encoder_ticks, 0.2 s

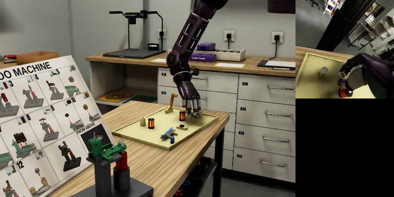R joints 37 74 -102 70 143 -54 -150, 208 -412 37, 0 0 -100, -31 95 0, 15, tips 12 25 104, 20 53 106, 6 54 105, -8 34 51, -18 33 46. Torso joints 890. Base. Camera 435 683 402, -6 -96 -27, -100 7 0
2471,2887,891,2844,3678,1438,337,15,12,25,104,20,53,106,6,54,105,-8,34,51,-18,33,46,890,0,0,2048

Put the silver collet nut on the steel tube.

2480,2890,890,2863,3665,1445,356,0,13,32,103,19,49,105,5,52,104,-8,35,50,-18,34,45,890,0,0,2048
